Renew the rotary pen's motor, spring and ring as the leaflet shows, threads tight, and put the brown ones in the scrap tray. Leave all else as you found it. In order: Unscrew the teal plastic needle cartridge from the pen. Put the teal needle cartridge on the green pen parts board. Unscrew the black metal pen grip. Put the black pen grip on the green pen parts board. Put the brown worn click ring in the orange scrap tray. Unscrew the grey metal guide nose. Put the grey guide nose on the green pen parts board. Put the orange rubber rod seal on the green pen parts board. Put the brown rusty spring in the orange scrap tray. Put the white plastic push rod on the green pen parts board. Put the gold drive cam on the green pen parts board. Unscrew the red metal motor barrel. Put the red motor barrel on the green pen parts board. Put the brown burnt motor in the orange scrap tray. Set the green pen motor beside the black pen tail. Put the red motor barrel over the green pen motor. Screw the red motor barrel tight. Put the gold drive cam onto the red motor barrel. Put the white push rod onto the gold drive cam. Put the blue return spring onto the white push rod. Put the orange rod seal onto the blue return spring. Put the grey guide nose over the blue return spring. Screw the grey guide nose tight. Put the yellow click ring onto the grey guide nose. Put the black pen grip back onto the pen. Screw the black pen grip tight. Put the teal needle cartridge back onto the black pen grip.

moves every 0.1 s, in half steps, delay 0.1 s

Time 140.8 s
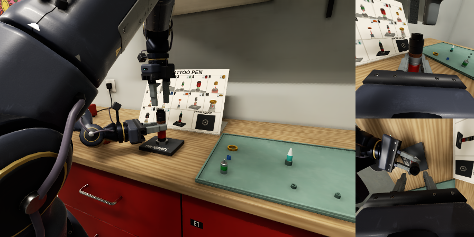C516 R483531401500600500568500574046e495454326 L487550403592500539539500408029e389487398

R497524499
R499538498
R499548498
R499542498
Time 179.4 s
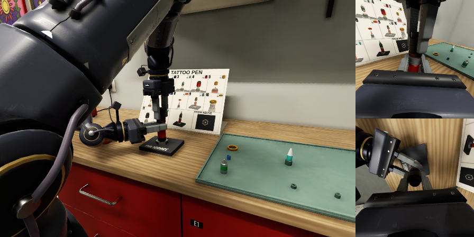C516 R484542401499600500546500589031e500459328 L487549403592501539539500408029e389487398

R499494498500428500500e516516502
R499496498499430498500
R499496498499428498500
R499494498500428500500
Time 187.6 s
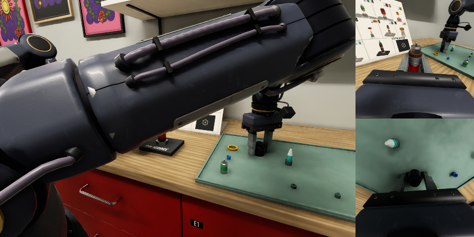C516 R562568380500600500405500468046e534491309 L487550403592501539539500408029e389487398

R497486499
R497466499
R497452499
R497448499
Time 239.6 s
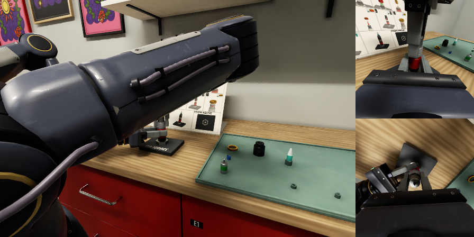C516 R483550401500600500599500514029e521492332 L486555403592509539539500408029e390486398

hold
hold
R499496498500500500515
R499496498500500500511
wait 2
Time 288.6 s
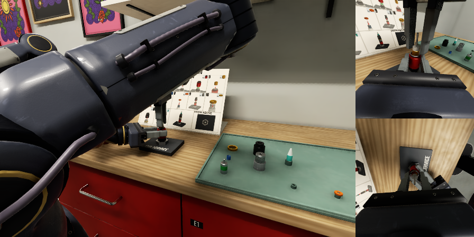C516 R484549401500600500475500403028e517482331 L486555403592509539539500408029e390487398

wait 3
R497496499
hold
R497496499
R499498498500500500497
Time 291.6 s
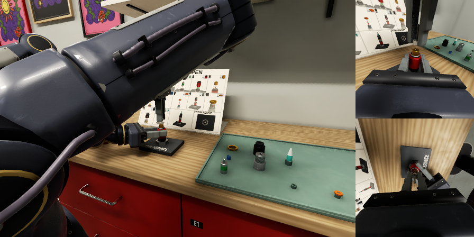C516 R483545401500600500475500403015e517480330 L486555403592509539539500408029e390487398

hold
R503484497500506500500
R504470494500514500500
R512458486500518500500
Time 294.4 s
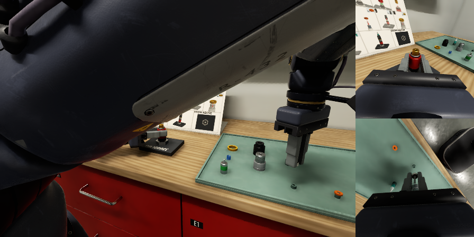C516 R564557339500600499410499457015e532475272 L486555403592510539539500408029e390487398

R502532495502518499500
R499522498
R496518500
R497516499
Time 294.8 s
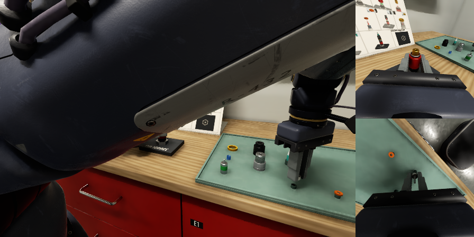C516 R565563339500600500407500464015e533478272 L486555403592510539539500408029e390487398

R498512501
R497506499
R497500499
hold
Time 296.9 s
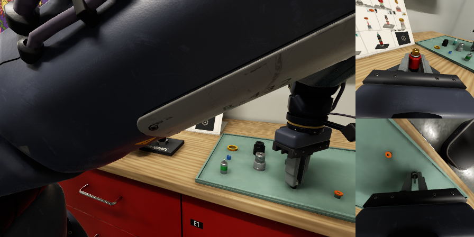C516 R564565339500600500407500464015e534479272 L486555403592510539539500408029e390487398

R497502499
R497504499
R497506499
R497506499
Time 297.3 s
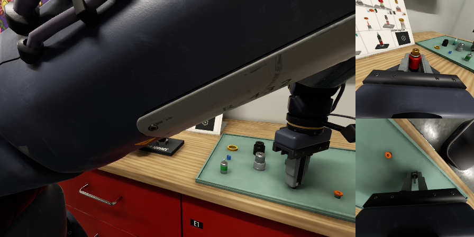C516 R564566339500600500407500464015e534479272 L486555403592509539539500408029e390487398

R497502499
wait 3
R497502499500502500511
hold
R497502499500500500500
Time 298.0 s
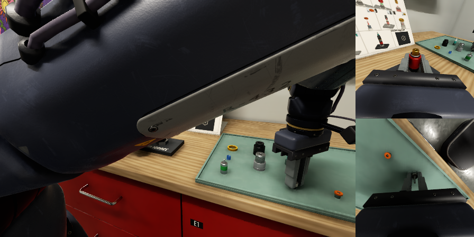C516 R564566339500600500406500465015e534479272 L486555403592509539539500408029e390487398

hold
hold
hold
R497488499
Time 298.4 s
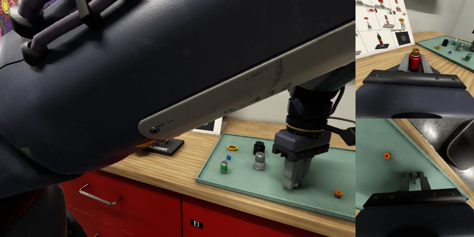C516 R564567339500600500407500464026e534479272 L486555403592510539539500408029e390487398

R499474498
R499464498e494492496
R499464498
R497464499
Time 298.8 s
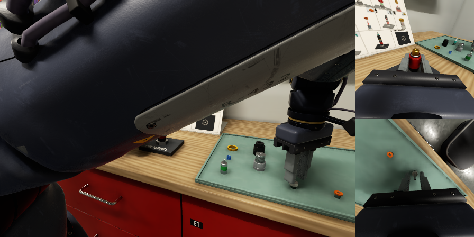C516 R565561339500600500407500464026e533477271 L486555403592509539539500408029e390487398

R496464502
R496470502
hold
hold
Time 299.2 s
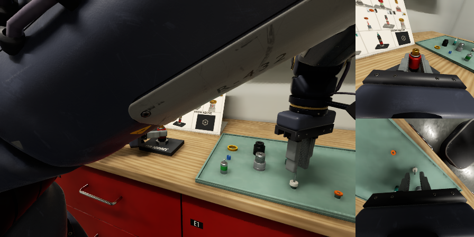C516 R565556339500600500407500464026e531474271 L486555403592510539539500408029e390487398

hold
R497486499500506500500
R496470502500512500500
R492454506500514500500
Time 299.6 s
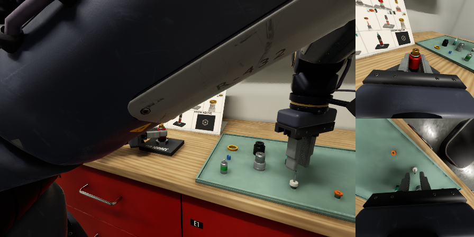C516 R564553339500600500405500468026e530473272 L486555403592510539539500408029e390487398

R487444510500516500500
R473434518500516500500e484472509
R459426530500514500500
R446434538500514500500
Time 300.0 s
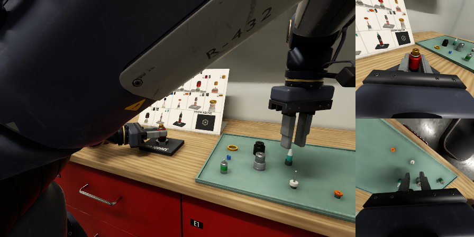C516 R559540343500600500402500479026e527466273 L486555403592510539539500408029e390487398

R439444545500516500500
R431456547500516500500
R424462552500514500500e489486531
R424472552500514500500
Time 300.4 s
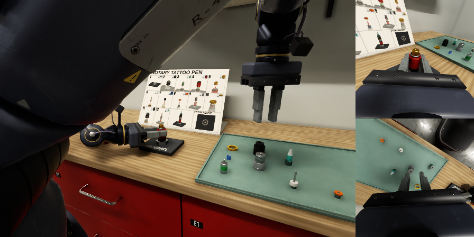C516 R546530354500600500400500491026e523461279 L486555403592509539539500408029e390487398

R424478552500514500500
R421482555500516500500
R419484560500516500500e499502550
R421490559500514500500
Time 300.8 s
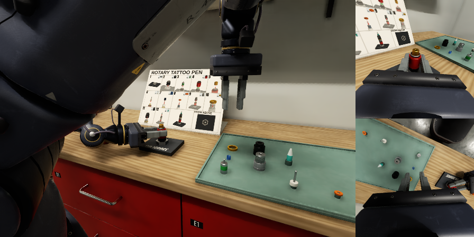C516 R529526366500600500400500502026e521459288 L486555403592510539539500408029e390487398

R423494559500514500500
R422498557501516502500
R424500556501516502500
R425504553500514500500e491514562
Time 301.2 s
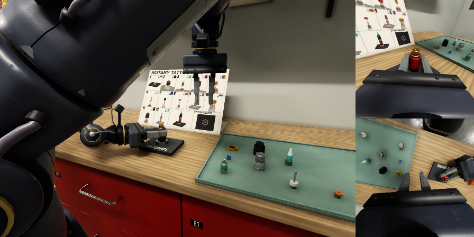C516 R513526378500600499401500513026e519460301 L486555403592509539539500408029e390487398

R427506553502514499500
R427512554502514499500
R426520555500514500500
R426528555500514500500e480526571
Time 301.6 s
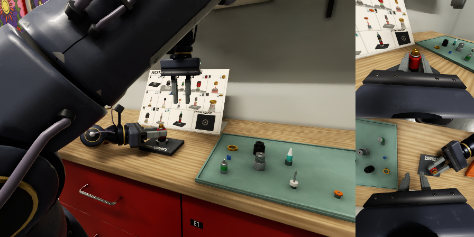C516 R498529390500600499403500524026e515463315 L486555403592509539539500408029e390487398

R430532551502516499500
R440536543503516501500
R455534532501514502500
R469534520500514500500
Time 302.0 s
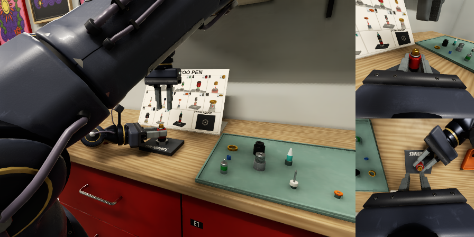C516 R485536400500600499406500535026e511468327 L486555403592509539539500408029e390487398

R484530509502514499500
R493526503
R498524501
R499532498500500500500e508520510
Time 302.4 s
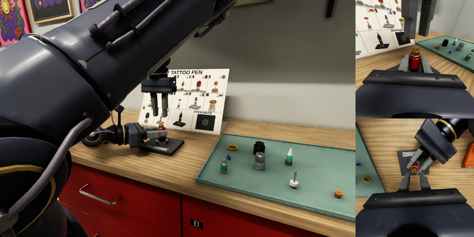C516 R483542402500600500409500540026e510470329 L486555403592509539539500408029e390487398

R499540498
R499536498
R501528497
R499514498
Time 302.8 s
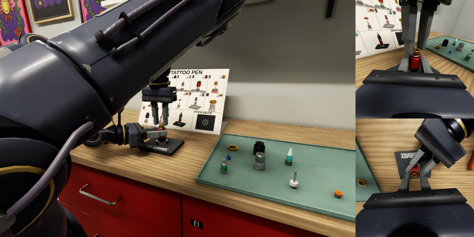C516 R483550402500600500409500541026e512473331 L486555403592509539539500408029e390487398

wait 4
R499498498
hold
hold
hold
R499498498
hold
hold
R499498498500500500494
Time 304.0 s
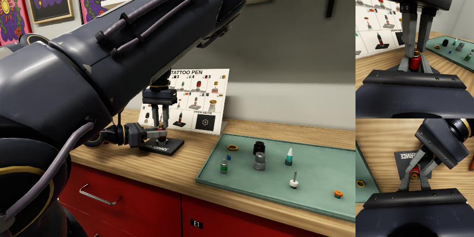C516 R483551401500600500409500541026e512473331 L486555403592509539539500408029e390487398

hold
hold
hold
R499498498500500500494
hold
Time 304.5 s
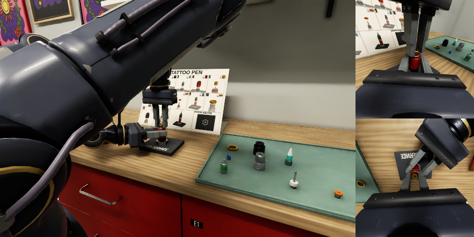C516 R484551401500600500409500541016e512473331 L486555403592509539539500408029e390487398

R499498498500500500495
hold
R497498499500500500495
R497498499500500500504
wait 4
R500500496
hold
hold
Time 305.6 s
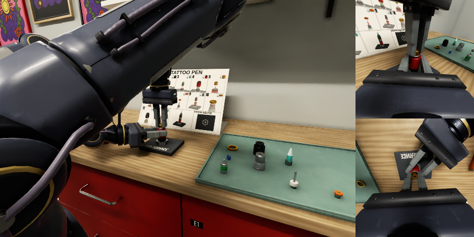C516 R484551401500600500409500541015e512473330 L486555403592509539539500408029e390487398

hold
R499498498
R499496498
R497494499
R497492499
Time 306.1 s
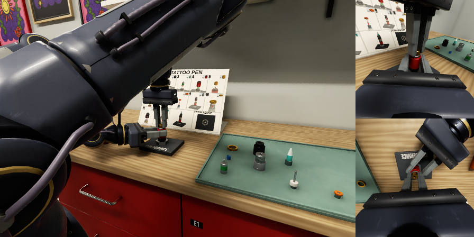C516 R484550401500600500409500541015e512473330 L486555403592509539539500408029e390487398

R499492498
hold
hold
hold
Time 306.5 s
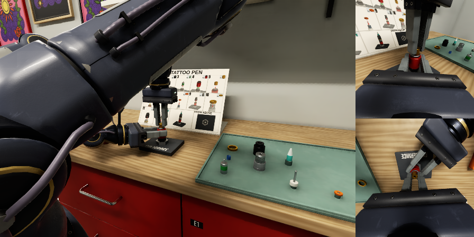C516 R484549401500600500409500541015e512473330 L486555403592509539539500408029e390487398

R497496499
R497492499
R499488498
R499486498
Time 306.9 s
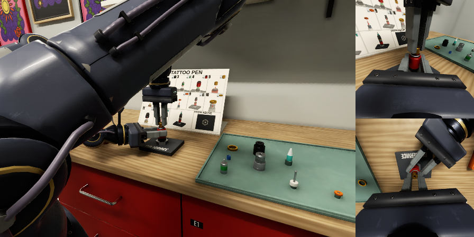C516 R484548401500600500409500541015e512472330 L486555403592509539539500408029e390487398

R499486498
R497486499
R497486499
R499486498
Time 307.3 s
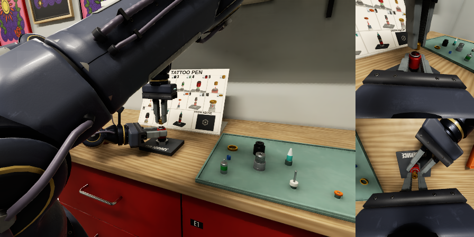C516 R483546401500600500409500541015e511471330 L486555403592509539539500408029e390487398

R499488498
R499490498
hold
hold
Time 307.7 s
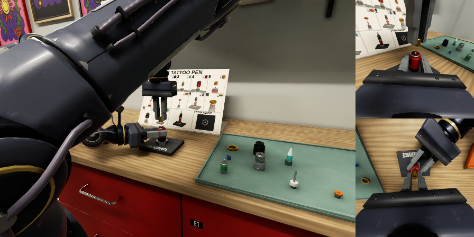C516 R484544401500600500409500541015e511470329 L486555403592509539539500408029e390487398

hold
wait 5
R500486496 L499498498500500500531
R505472491e504494490
R517464480
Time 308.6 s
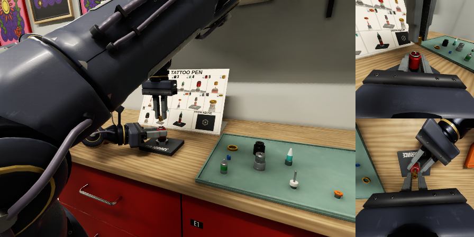C516 R484541401500600500409500540015e511469328 L486555403592510539539500408029e390487398

R534464466
R550464453
R562468441
R569478436e527482430
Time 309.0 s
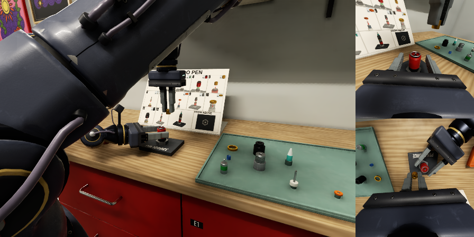C516 R494534391500600500409500541015e515464316 L487555403592510539539500408060e390487398

R571488436 L497500499500500500507
R571496437 L492500497
R568500439 L484498494502500499512
R569504436e512490436 L476496490
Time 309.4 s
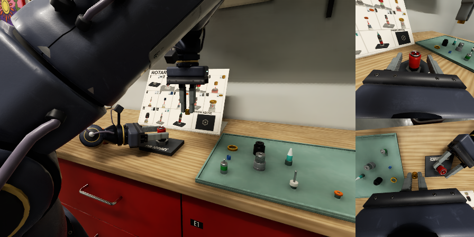C516 R510533378500600500409500540015e519460301 L485555402592509539539500408079e389487398

R572508435 L470496486500500500513
R569514438 L469494487
R568520439 L469496487500500500512
R567526437e508504453 L470498486
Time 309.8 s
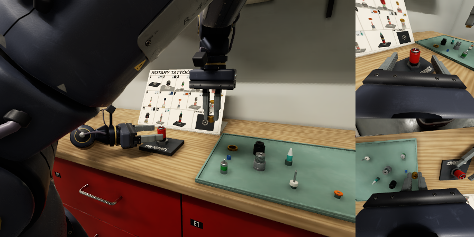C516 R525536365500600500409500540015e520458289 L479555400592509539539500408104e386485398

R567530437 L470498486500500500506
R561540439 L476496489
R555548444 L482496493
R549560451 L490498496
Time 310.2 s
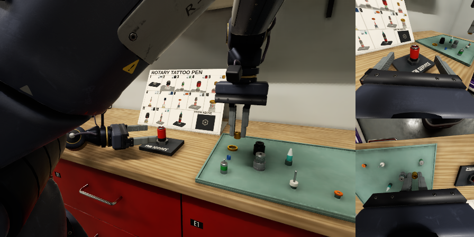C516 R539545352499600500409500541015e522460280 L474554397592510539539500408110e383484398

R544568460e525532483
R531568472
R518560481
R506546489
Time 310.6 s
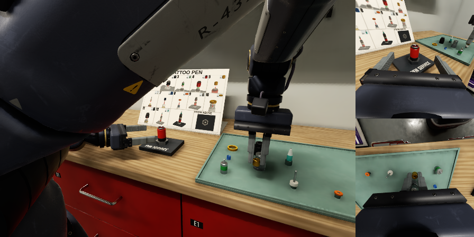C516 R546559346499600500409500540015e527466278 L474554397592510539539500408110e383484398

R501534493
R499520498
R498510501
R498508501
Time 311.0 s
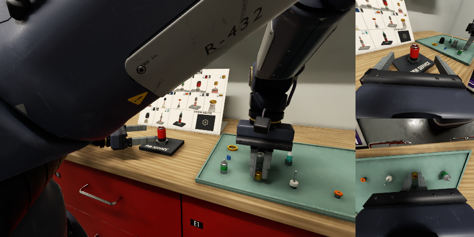C516 R547565345500600500409500541015e528468279 L474554397592510539539500408110e383484398

R498510501
R497508499
R497506499
hold
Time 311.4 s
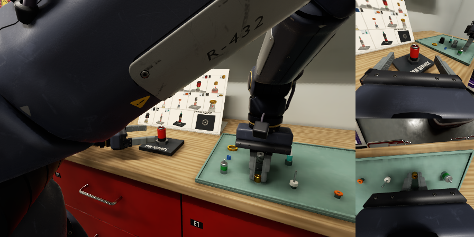C516 R547567346500600500409500541015e529470279 L474554397592510539539500408110e383484398

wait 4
L496500500
hold
hold
hold
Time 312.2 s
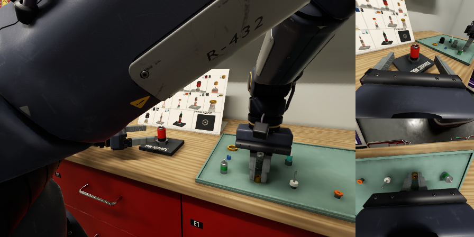C516 R547567346500600500409500541015e529470280 L474555397592510539539500408110e383484399

hold
R497502499500500500514
R497502499500500500511
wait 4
R499494498
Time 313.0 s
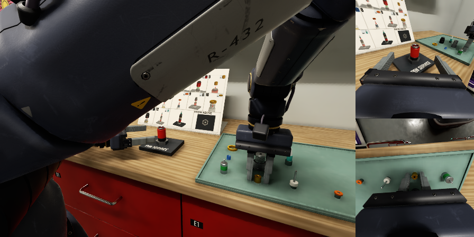C516 R547568346500600499409500541026e529470280 L474555397592510539539500408110e383484399

R499480498
R499464498
R498456501e490486491
R496460502
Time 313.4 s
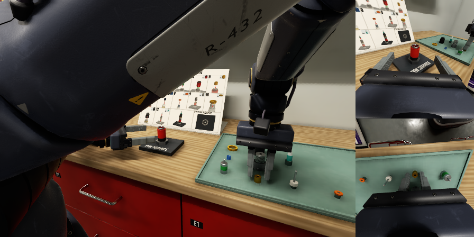C516 R547563345500600500409500541026e527467278 L474555397592510539539500408110e383484399

R498474501
hold
hold
hold
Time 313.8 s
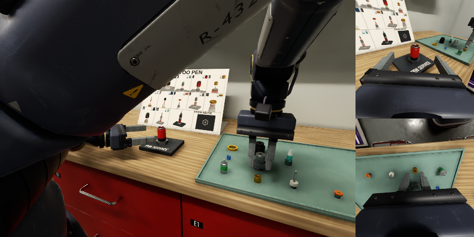C516 R547558346500600500409500541026e527466278 L474555397592510539539500408110e383484399

hold
R496486500502516499505
R494470502502532499503
R488454507500538500500
R480444515500540500500
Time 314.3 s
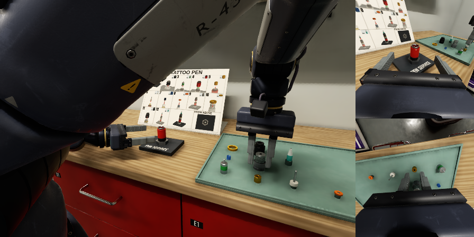C516 R546555346500600500416500554031e524462278 L474555397592510539539500408110e383484399

R466440527500540500500
R454438539500540500503e481478523
R442442548500538500500
R436450555500538500505
